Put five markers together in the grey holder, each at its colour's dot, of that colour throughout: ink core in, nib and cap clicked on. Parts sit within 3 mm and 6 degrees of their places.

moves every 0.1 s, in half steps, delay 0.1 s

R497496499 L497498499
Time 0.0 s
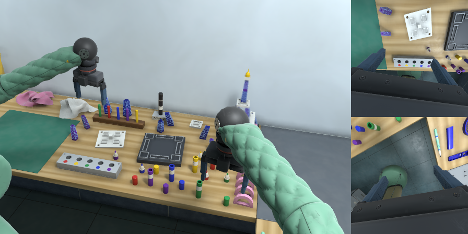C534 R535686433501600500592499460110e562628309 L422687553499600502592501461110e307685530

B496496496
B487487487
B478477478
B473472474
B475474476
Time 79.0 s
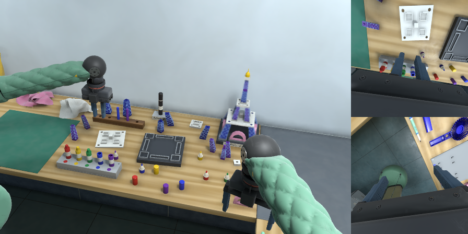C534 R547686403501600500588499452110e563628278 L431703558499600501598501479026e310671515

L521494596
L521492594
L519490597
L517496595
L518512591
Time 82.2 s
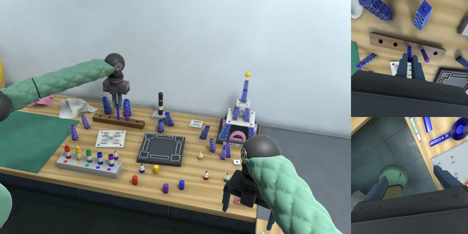C534 R547686403501600500588499452110e564628277 L440716596499600501598501479011e337674519

L495412456
L491430431
L489448411
L489462403
L490468400
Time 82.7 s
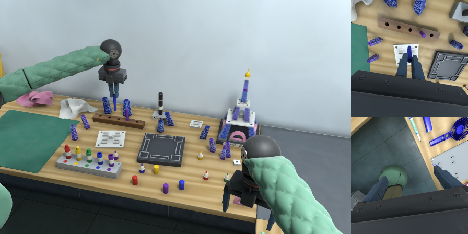C534 R547686403501600500588499452110e564627277 L439698580499600502598501479011e326668517

L493472402
L491474402e475488493
L489472403
L486470402
L486472400
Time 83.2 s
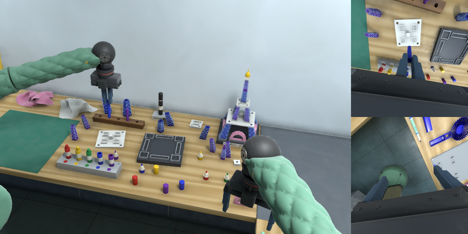C534 R547686403501600500588499452110e563628277 L437690554499600502598501479011e316664515

L486474402
L491478398
L493488397e491494497
L493514404e489502497
L492542414
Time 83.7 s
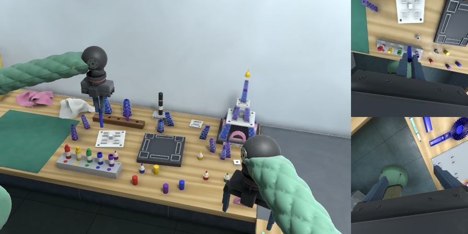C534 R547686403501600500588499452110e563628278 L434686527499600502598501479011e310663513

L491566438
L492574461
L494560481
L498536492
L499514496
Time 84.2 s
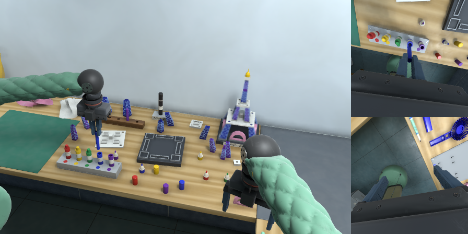C534 R547686404501600500588499452110e563628278 L433702515499600501598501479011e307670513

hold
hold
hold
L499502503
L499508504
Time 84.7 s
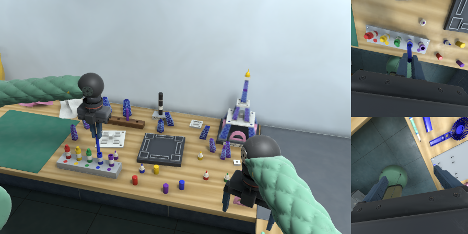C534 R547686403501600500588499452110e563628278 L433704515499600501598501479011e307670513

L499514503
L498516501
L498508501
L498500501
hold
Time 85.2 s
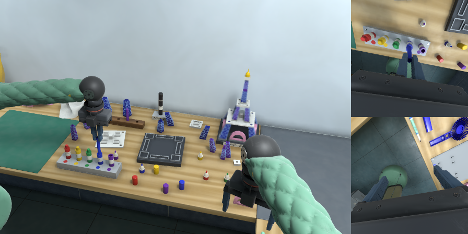C534 R547686403501600500588499452110e563628278 L433707516499600501598501479011e307672514

L497498499
L497502499
L497520499e501508502
L498540501e505514503
L498558501e503524503
L497568499
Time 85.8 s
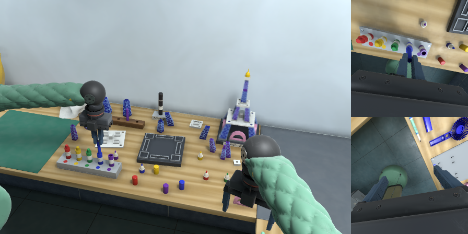C534 R547686403501600500588499452110e563628278 L434715516499600501598502479011e306675514

L497550499
L497528499502500499514
L497508499502500499512
L497500499
hold
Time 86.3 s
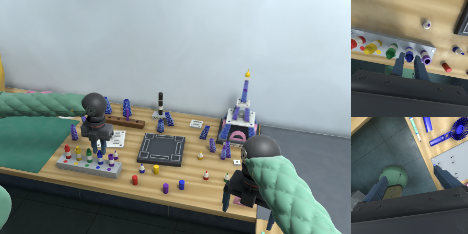C534 R547686403501600500588499452110e563628278 L434723516499600502598501479023e306678514

hold
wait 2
L497482499500500500503
L499464503
L502440512
L506424525
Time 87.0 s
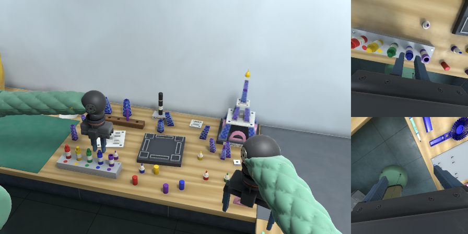C534 R547686403501600500588499452110e563628278 L434718517499600502598501479026e307676514

L511426549
L514442571e533474506
L515468588
L516486593
L519492595
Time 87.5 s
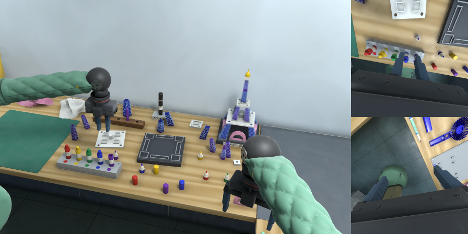C534 R547686403501600500588499452110e563628278 L438704537499600501598501479026e314670515

L520490592
L522488598
L520490598e560494511
L518492597e559492509
L516490598
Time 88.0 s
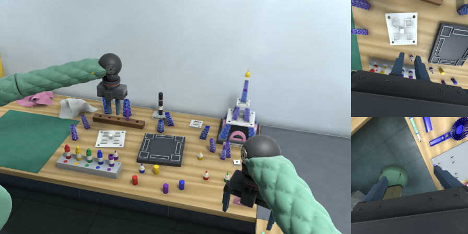C534 R547686403501600500588499452110e563628277 L444702560499600501598502479026e326669517

L516492600
L518496597
L518514593
L515534583
L509560564
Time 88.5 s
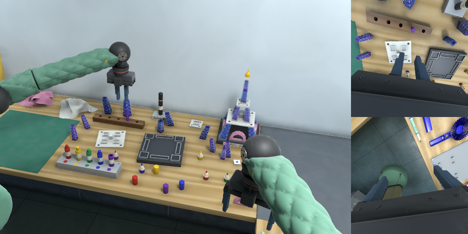C534 R547686403501600500588499452110e563628277 L450703586499600501598501479026e342670519

L504572541
L500564519
L499540504
L497518499
hold
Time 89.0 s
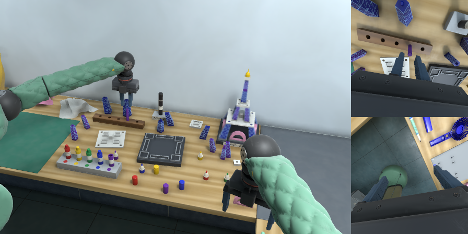C534 R547686403501600500588499452110e563628277 L451718594499600502598502479026e345676520

hold
hold
L498506501
L498516501
L499522498
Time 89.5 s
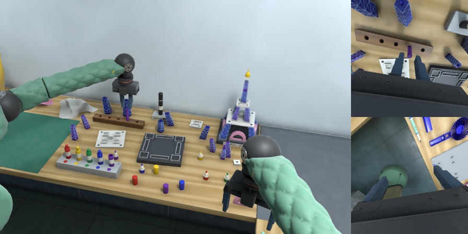C534 R547686403501600500588499452110e563628277 L451720594499600502598502479026e345677520

L499524498
L499516498
hold
hold
L497496499499500498474
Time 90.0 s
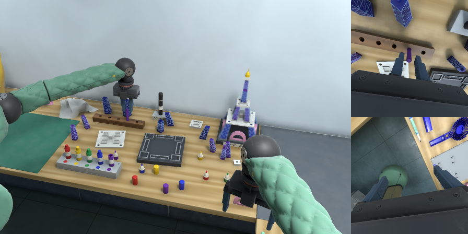C534 R547686403501600500588499452110e563628277 L452724594499600502598502479026e345679520

hold
hold
hold
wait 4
L497486499
L497472499
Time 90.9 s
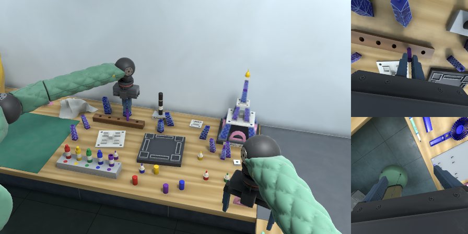C534 R547686403501600500588499452110e563628277 L452724594499600502598501479011e345678520

L499446496
L498426492
L497412476
L497416455e499462496
L494432433
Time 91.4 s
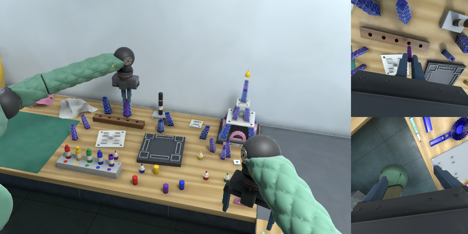C534 R547686403501600500588499452110e563628277 L452707591500600502598501479011e344670519

L490450415
L487464405
L487468404
L488470401498500501500
L490472400
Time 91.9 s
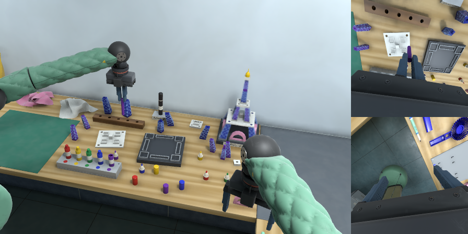C534 R547686403501600500588499452110e563628277 L449695567500600503598501479011e331666518

L491474396
L488474401e480490496
L489470403e484484495
L489470403
L491474402
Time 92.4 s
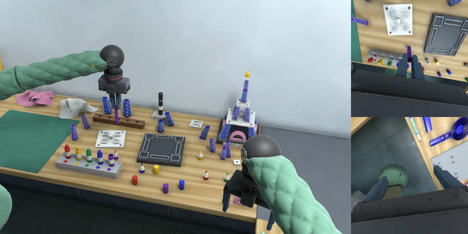C534 R547686403501600500588499452110e563628277 L447688541499600503598501479011e323662516

L492484400
L492510406
L492538414
L493560437e495526504
L494570460e495528504
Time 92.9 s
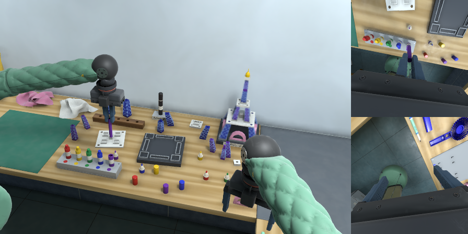C534 R547686403501600500588499452110e563628278 L445691516499600503598501479011e319664516

L497558482
L496540495
L498516501
hold
hold
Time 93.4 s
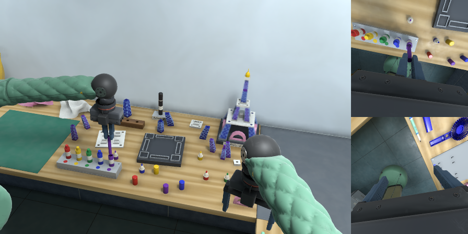C534 R547686403501600500588499452110e563628278 L445703513499600502598501479011e318668516

hold
L498504501
L498510501
L497516499
L496518499
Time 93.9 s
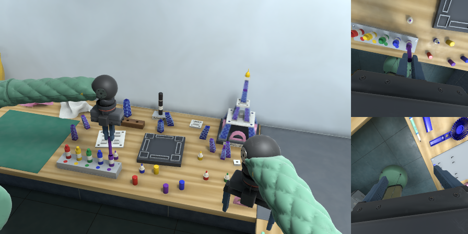C534 R547686403501600500588499452110e563628278 L445705513499600502598501479011e318669516

L496512499
hold
hold
hold
L497516499
L497540499
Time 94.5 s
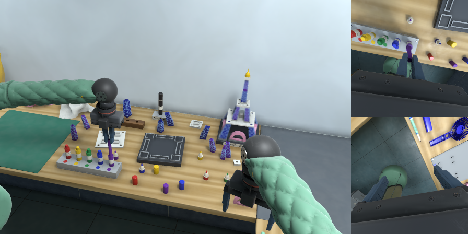C534 R547686403501600500588499452110e563628278 L445707513499600502598501479011e318671516

L496560499
L496566501
L498550501
L498526501500500500514
L497508499500500500512
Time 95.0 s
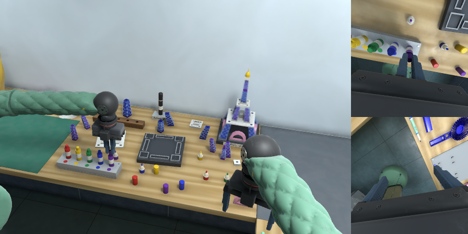C534 R547686403501600500588499452110e563628278 L445722513499600502598501479011e317678517

hold
hold
hold
hold
L497484499500500500511e504488501
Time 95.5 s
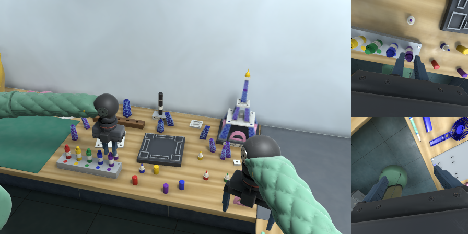C534 R547686403501600500588499452110e563628278 L445722513499600502598501479023e317678517

L499466498e511480501
L511440496
L525424494
L550426493
L575442491
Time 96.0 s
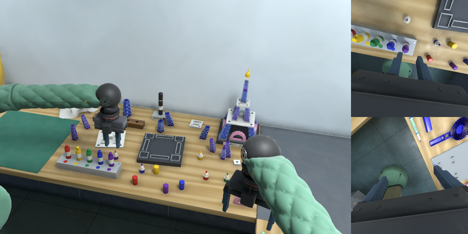C534 R547686403501600500588499452110e563628277 L451707512499600502598501479034e324670517

L591474491
L600494490e607488507
L600506490
L600508492
L596512493
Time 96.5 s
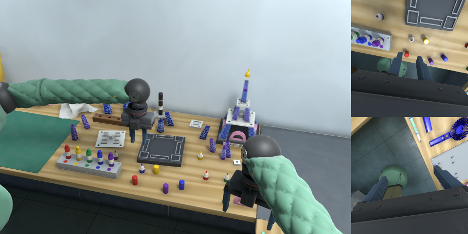C534 R547686403501600500588499452110e563627278 L481706510498600501598502479034e351667518

L596514493
L596512493
L598512493
L600514490
L600516490
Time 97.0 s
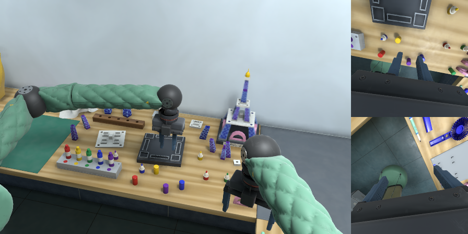C534 R547686403501600500588499452110e563627278 L505710508498600501598502479034e378668515

L600516492
L598516493
L598524491
L587536492
L569556493
